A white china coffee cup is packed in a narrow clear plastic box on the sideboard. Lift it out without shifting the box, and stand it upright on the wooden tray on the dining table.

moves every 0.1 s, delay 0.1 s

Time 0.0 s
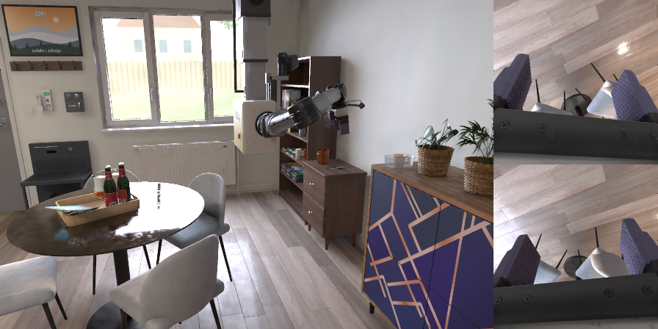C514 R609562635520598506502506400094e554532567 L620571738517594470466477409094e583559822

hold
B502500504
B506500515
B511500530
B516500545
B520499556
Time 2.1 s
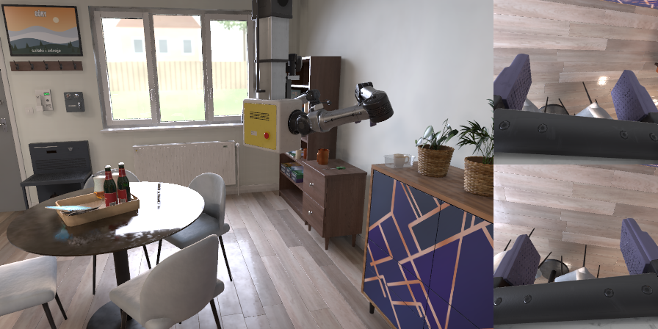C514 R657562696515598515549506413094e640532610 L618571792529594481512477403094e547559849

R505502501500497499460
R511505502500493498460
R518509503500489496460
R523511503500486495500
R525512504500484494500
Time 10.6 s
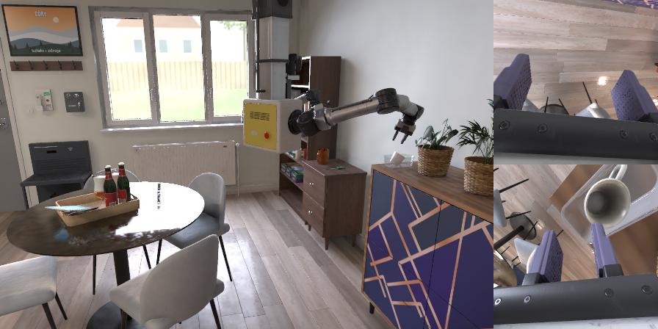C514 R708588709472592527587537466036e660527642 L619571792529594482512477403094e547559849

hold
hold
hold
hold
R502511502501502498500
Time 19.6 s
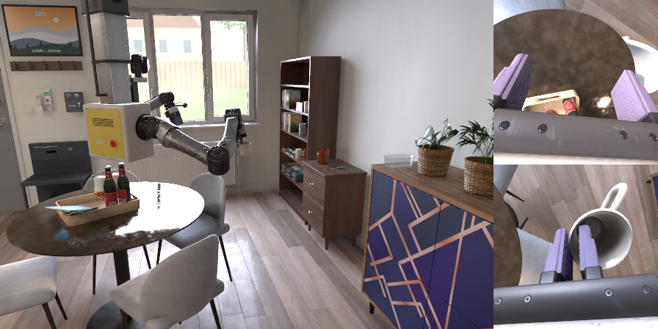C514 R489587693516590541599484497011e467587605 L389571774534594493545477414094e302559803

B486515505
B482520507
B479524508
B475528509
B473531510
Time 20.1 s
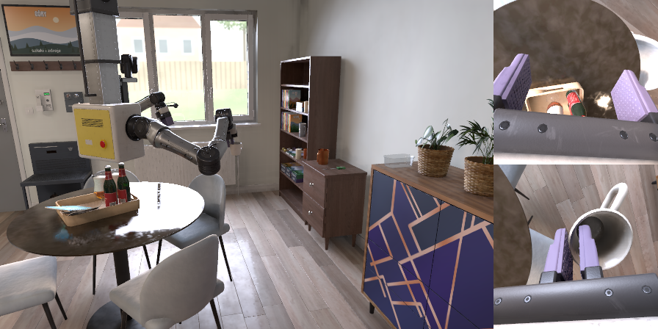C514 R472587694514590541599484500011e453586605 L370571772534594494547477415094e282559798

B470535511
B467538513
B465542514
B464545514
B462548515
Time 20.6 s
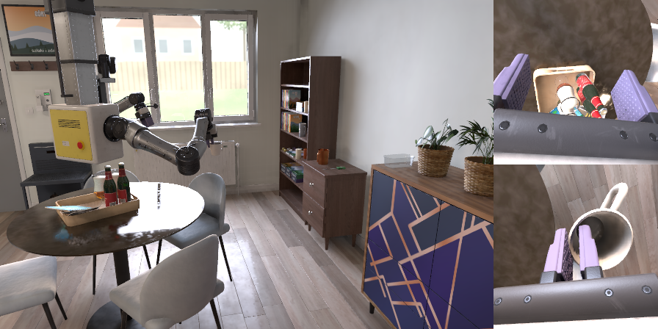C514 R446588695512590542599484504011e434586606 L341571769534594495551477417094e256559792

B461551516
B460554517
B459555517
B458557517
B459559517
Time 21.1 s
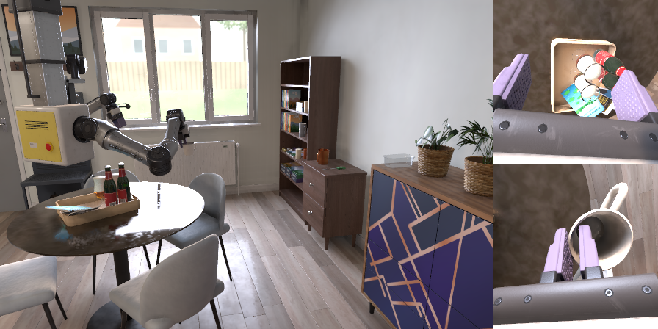C514 R404587697510590542598484511011e395586607 L294571763534594497557477421094e204559779

B460561518
B460561518
B460561518
B462561518
B464561518
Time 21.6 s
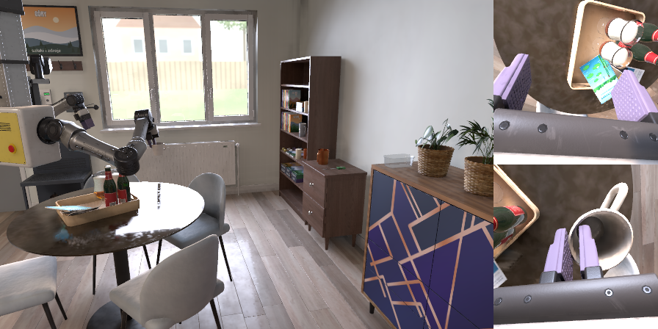C514 R362588698507590543597484518011e359586608 L247571756534594500562477425094e156559767

B465560517
B467559516
B469557516
B471554515
B473551514
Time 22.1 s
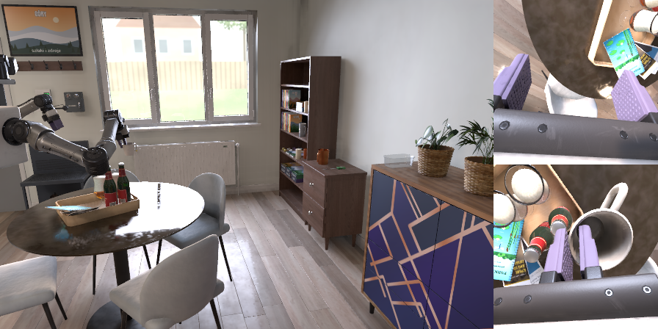C514 R325588699504590543596485523011e331586609 L208571751534594502566477429094e120559757

B475549513
B478546513
B481542512
B483537510
B484533509
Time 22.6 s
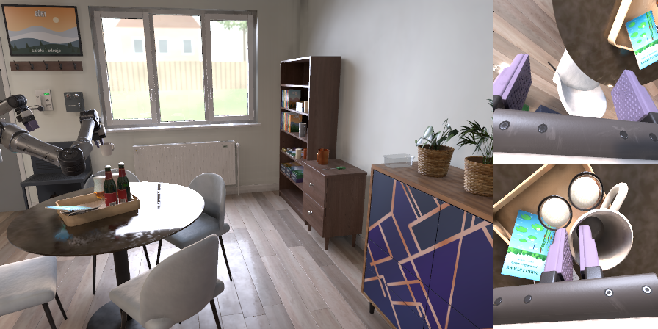C514 R295588701502590544595485528011e304587610 L175571747534594503570477432094e086559748

B487529508
B490525507
B492519505
B494514504
B496509502
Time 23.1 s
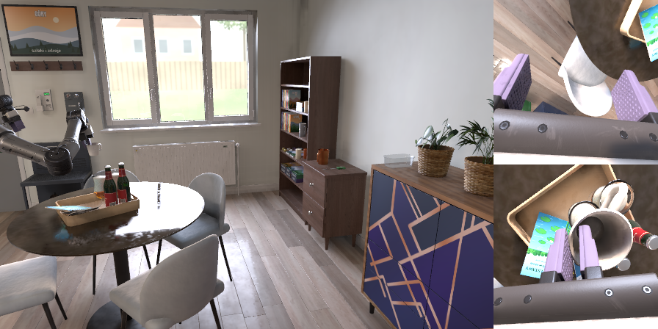C514 R278588701501590544594485530011e288586611 L157571744534594504571477434094e067559742

hold
hold
hold
R494508502
R486518504
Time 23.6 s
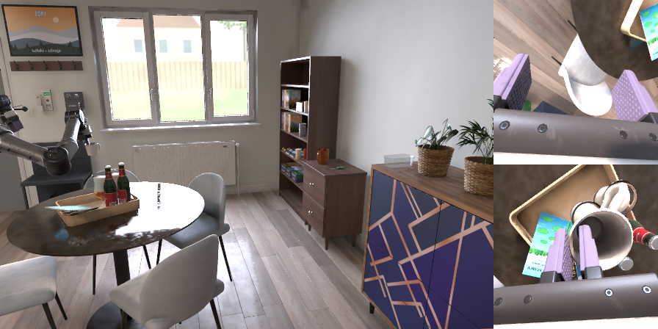C514 R276589701501590543594484531011e286587611 L156571743534594504571477434094e064559741

R480529506
R476537506499500500500
R477542506
R480544505
R486548503
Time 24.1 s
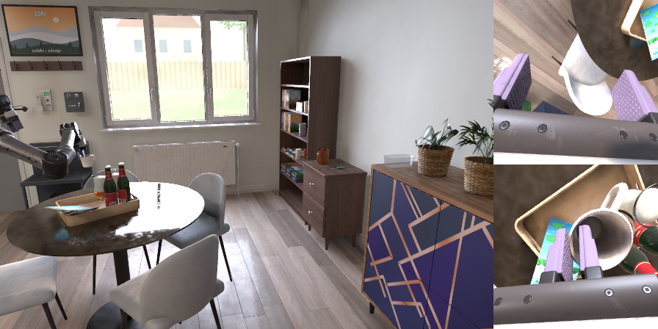C514 R264609704501591543594485531011e284592609 L156571743534594504571477434094e064559741

R491552502
R496553501
R499553501
R501554501
R501553500
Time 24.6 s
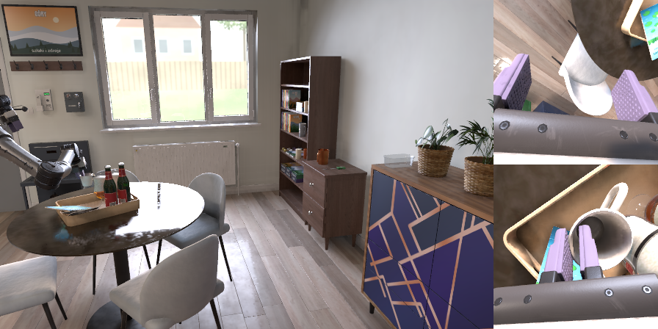C514 R262639705501590543594485531011e276604605 L156571743534594504571477434094e064559741

R500547499
R500540499
R502531500
R502522501
R501517501
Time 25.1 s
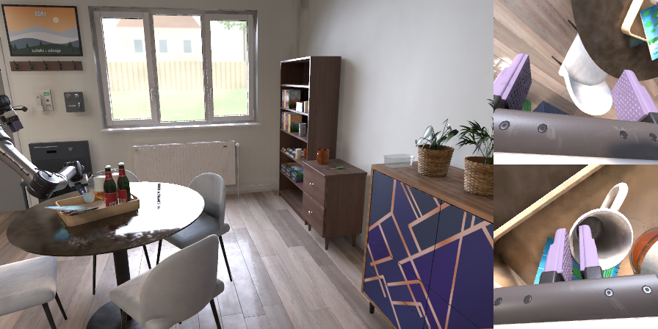C514 R262658705501590543594485531011e271612604 L155571743534594504571477434094e064559741

R500514501
R499508500
hold
hold
hold
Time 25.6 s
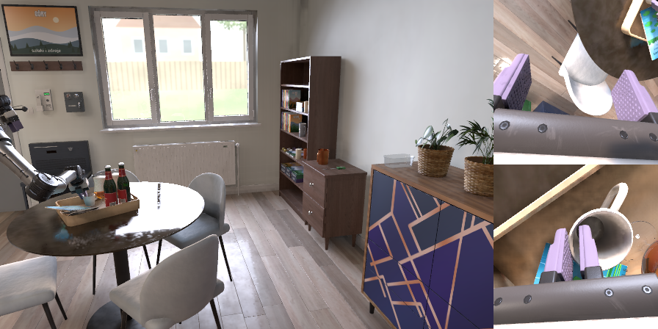C514 R261663705501590543594485531011e269614604 L155571743534594504571477434094e064559741

R500501500
R498503499
R497505499
R498505498
R499505498
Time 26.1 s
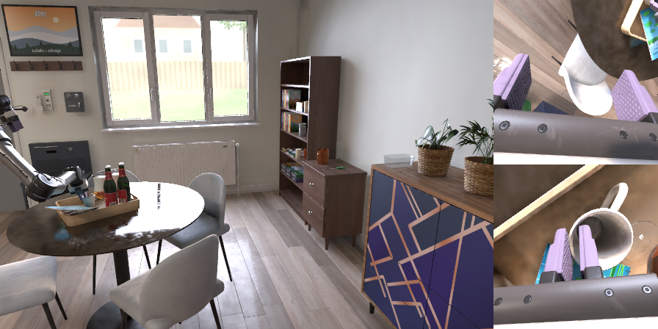C514 R261665704501590543594485531011e268615604 L155571743534594504571477434094e064559741

R500500500
R499500499
hold
hold
hold
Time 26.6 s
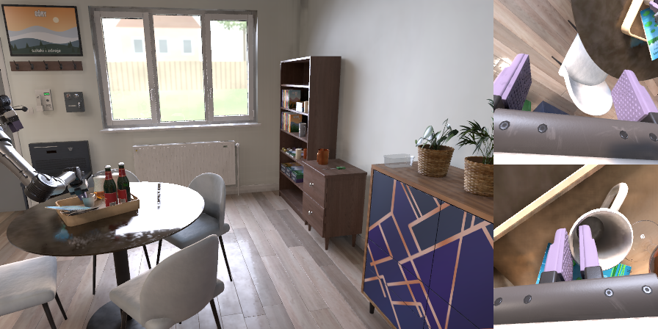C514 R260665704501590543594484531011e268615603 L156571743534594504571477434094e064559741

hold
R499500500500500500521
R499500499
hold
hold
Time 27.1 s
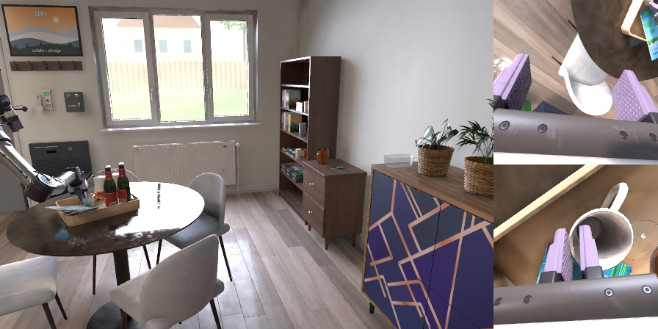C514 R260665704501590543594485531021e268615603 L156571743534594504571477434094e064559741

hold
hold
R500498500
R500491500
R501483500
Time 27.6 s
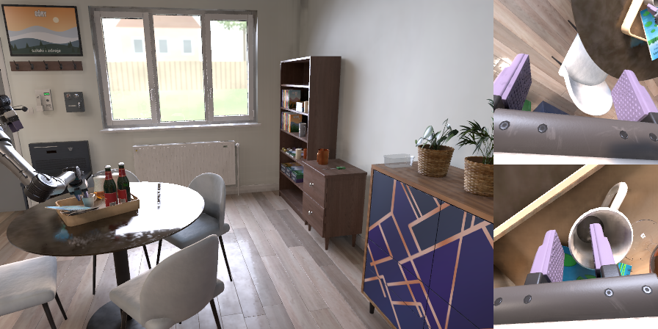C514 R260663704501590543594485531032e268614603 L155571743534594504571477434094e064559741

R501476500
R501470499
R500461494
R499453489
R498451485
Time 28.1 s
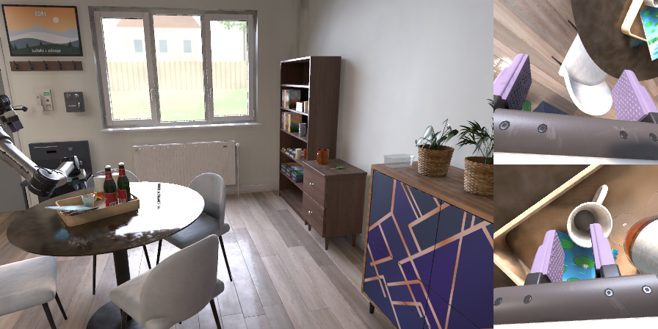C514 R260644701501590543594484531032e274605601 L155571743534594504571477434094e064559741

R497454485
R497464487
R498476490
R499488495
hold
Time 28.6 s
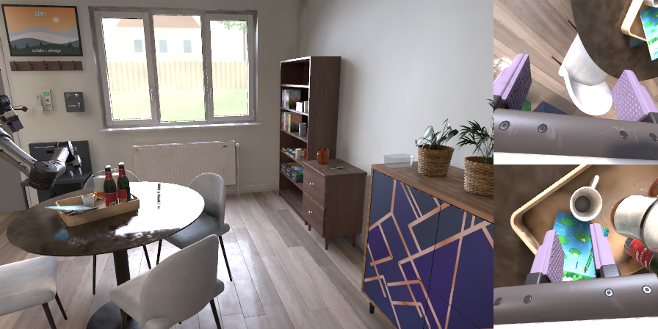C514 R259627695501590543594484531032e276599597 L156571743534594504571477434094e064559741

R501500500
hold
hold
hold
hold
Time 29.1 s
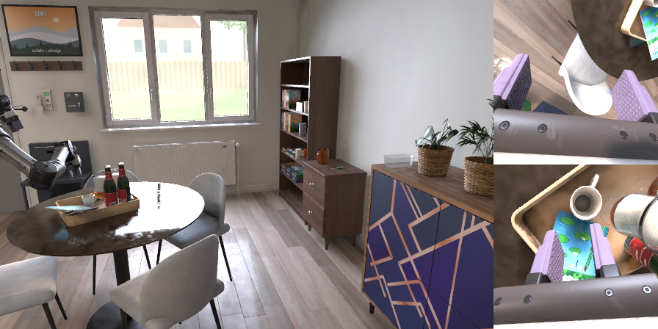C514 R259627695501590543594485531032e276599597 L156571743534594504571477434094e064559741

hold
hold
hold
hold
hold
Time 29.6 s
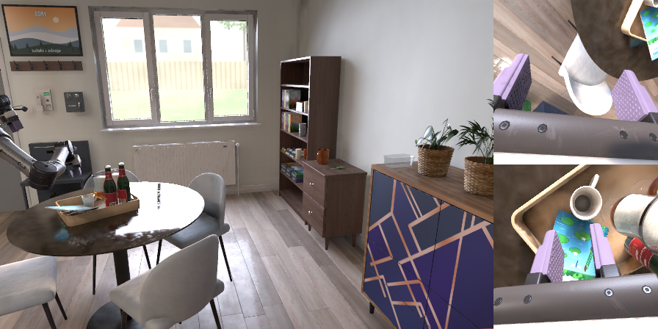C514 R259627695501590543594485531032e276599597 L156571743534594504571477434094e064559741

hold
hold
hold
hold
hold
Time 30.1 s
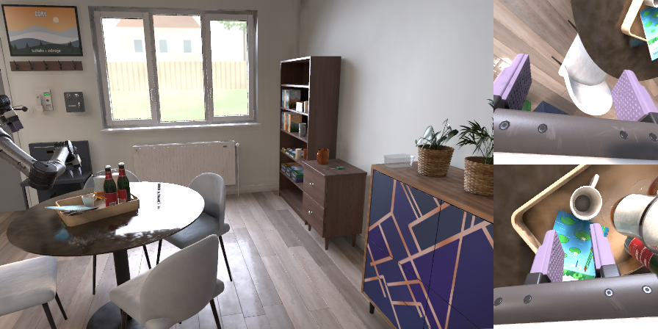C514 R259627695501590543594485531032e276599597 L156571743534594504571477434094e064559741

done
